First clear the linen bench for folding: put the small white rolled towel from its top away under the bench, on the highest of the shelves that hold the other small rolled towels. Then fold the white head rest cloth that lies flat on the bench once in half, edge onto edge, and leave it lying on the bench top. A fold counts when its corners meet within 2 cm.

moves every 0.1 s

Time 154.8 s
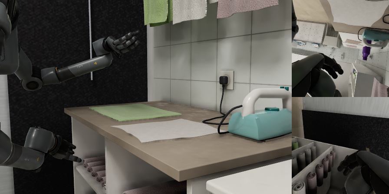C506 R428585509566553553438499578060t517508623i527585625m506586625r484585621e413529383 L487469539583454468507452587060t517492624i527415625m506414625r484415621e370512563

R499479500e500479500 L500479500e500479500
R499480500e500479501 L500479500e500479500
R500479500e500479500 L500479500e500479500
R501478500e500479500 L500479500e500479500
R500479500e500479500 L500479500e500480500
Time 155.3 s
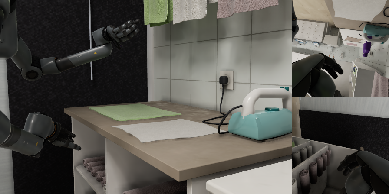C506 R427573509566553553438499578060t517508623i527585625m506586625r484585621e413518383 L487457539583454468507452587060t517492624i527415625m506414625r484415621e371500563

R500479500e500480500 L500479500e500480500
R500481500e499480501 L500480500e500480500
R500483500e499480501 L500483500e499481499
R500488500e499482502 L500488500e498484498
R500494500e500490502 L500494499e499491498
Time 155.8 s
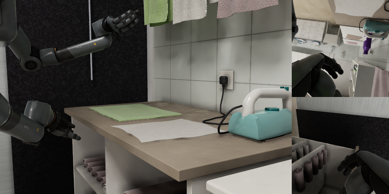C506 R427564509566553553438499578060t517508623i527585625m506586625r484585621e413507383 L487447539583454468507452587060t517492624i527415625m506414625r484415621e370490563

hold
L500500500
hold
hold
hold
R501497499500502500500 L500501499499499501500
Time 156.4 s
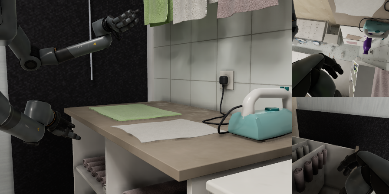C506 R427564509566553553438499578060t517508623i527585625m506586625r484585621e413507383 L487447539583454468507452587060t517492624i527415625m506414625r484415621e370489562

R503494498501503501500 L499503498496497502500
R506490496502506502500 L498505495492495504500
R508487494502508503500 L497507493489493505500
R509484494503510503500 L497509492488491506500
R511483493504511503500 L497510492487490507500
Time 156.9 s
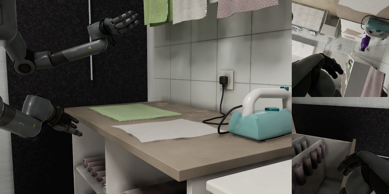C506 R431559507569555547446495584060t517508623i527585625m506586625r484585621e409505381 L487450538588456481502464593060t517492624i527415625m506414625r484415621e364494558

R512482493504511504500 L497511492486490508500
R512482493503511504500 L497511492485491508500
R511482493503511504500 L497510492486491507500
R511481493504511504500 L497510492486490507500
R511482493504511503500 L497510492486490507500
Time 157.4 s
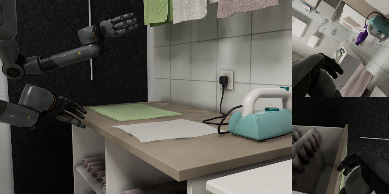C506 R438548502574558535467484593060t517508623i527585625m506586625r484585621e402504378 L486457534594469511486492599060t517492624i527415625m506414625r484415621e356498553

R511482493503511503500e491498499 L497510492486491507500
R512482494503511504500 L497510492486491508500
R512482494503511504500 L498510492486490508500
R512482493503512504500 L498509492486490507500
R512483493504511504500 L498509492486490507500
